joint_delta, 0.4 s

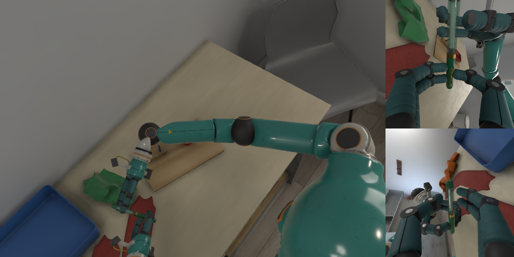R joints 92 18 -34 50 -70 66 -94, 603 171 928, -13 93 -34, 46 -24 -85, 26, tips 0 -22 146, 12 21 147, -12 21 147. L joints 39 42 5 110 -90 64 -67, 539 153 891, 41 -85 -34, -27 -46 85, 7, tips 0 13 128, 12 -11 130, -12 -11 130. Torso joints 390. Base. Camera 182 417 2010, 29 -46 -84, -88 -48 -4

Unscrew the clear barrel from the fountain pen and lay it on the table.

R539549446591433506548501t500500500i500500500m500500500 L500503498501500497342493t500488491i500510495m500511494 B500500500
